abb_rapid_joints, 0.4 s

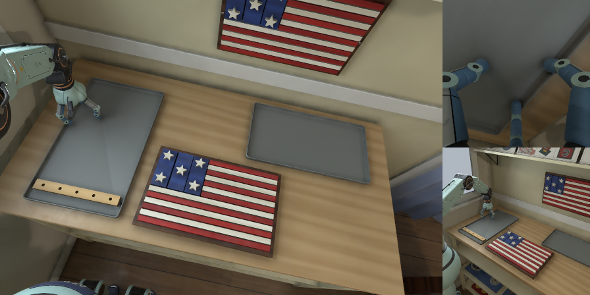R joints -15 62 61 -1 53 -71, 626 173 859, 0 0 -100, 6 100 0, 90, tips 0 -53 146, 46 26 147, -46 27 147. Torso joints 319. Base. Camera 160 -308 1647, 47 -3 -88, 14 -99 10
MoveAbsJ [-15.2,61.8,60.9,-1.1,53.4,-70.8], vmax, fine, tool0;
g_MoveTo 89.6;
Set_thumb [0.0,-52.8,146.5];
Set_index [45.7,25.8,146.7];
Set_middle [-45.9,26.7,146.6];
Set_torso [319.5];
Set_base [0.0,0.0,0.0];

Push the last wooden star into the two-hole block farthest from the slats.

MoveAbsJ [-14.8,60.4,62.6,-1.2,53.1,-70.8], vmax, fine, tool0;
g_MoveTo 89.5;
Set_thumb [0.0,-53.1,146.5];
Set_index [44.1,28.5,146.7];
Set_middle [-46.0,26.7,146.6];
Set_base [0.1,0.1,0.0];
